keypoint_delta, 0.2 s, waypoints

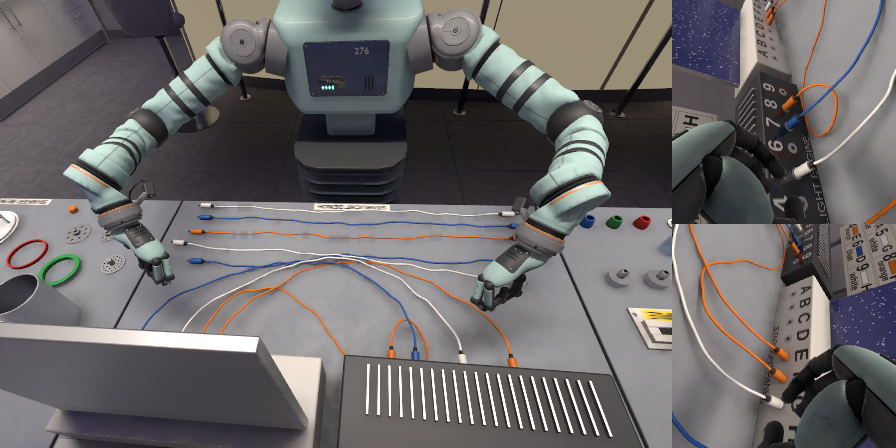R -363 510 324, -22 94 -26, 82 3 -58, 11, tips 14 23 90, 14 56 92, 5 36 62. L 235 510 253, 15 94 -30, 92 -2 38, 10, tips 14 -23 91, 14 -56 91, 5 -36 62. Base. Camera 634, -4 75 65, 100 6 0

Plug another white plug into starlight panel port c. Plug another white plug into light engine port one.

R497510520495499507483499507t500500500i500500500m500500499 L509510514513499511509500499t500500500i500500500m500500500 B500500500
